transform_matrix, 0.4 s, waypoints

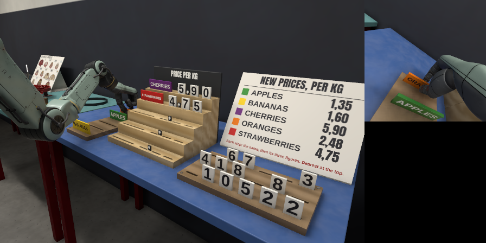R 628 423 51, 15 3 -99, 97 19 16, 0, tips 20 46 149, 22 69 150, 7 52 89, -13 49 79. Base. Camera 189 -633 369, 56 77 -31, 81 -58 2
matrix: -0.193 0.969 0.153 0.628 0.981 0.191 0.030 0.423 0.000 0.155 -0.988 0.051; gripper: 0.000; thumb: 0.020 0.046 0.149; index: 0.022 0.069 0.150; middle: 0.007 0.052 0.089; ring: -0.013 0.049 0.079
base: 0.000 0.000 0.000

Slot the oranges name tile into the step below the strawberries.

matrix: -0.194 0.969 0.152 0.625 0.981 0.191 0.030 0.422 0.000 0.155 -0.988 0.073; thumb: 0.020 0.052 0.147; index: 0.022 0.063 0.149; middle: 0.008 0.052 0.086; ring: -0.013 0.049 0.076
